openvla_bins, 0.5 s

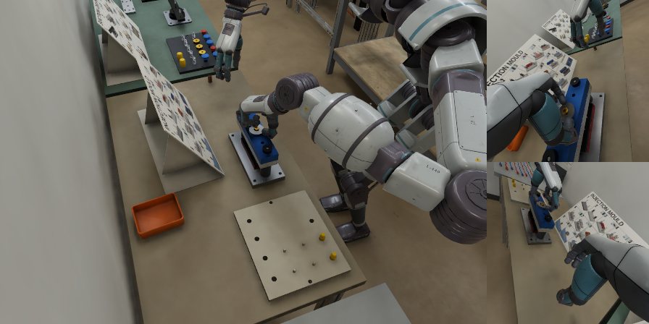R -47 -333 1263, -1 65 76, -43 68 -59, 67, tips 21 14 153, 33 102 155, 9 102 154. L 39 -95 1080, -3 64 76, 84 43 -32, 21, tips 25 -30 133, 25 -87 136, 9 -56 79. Base. Camera 885, 0 -65 -76

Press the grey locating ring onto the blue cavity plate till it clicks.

128 128 128 128 128 128 144 128 128 128 128 128 128 128 128 128 128 126 125 128 128 128 40 129 144 134 125 110 136 128 128 128 128 128 128
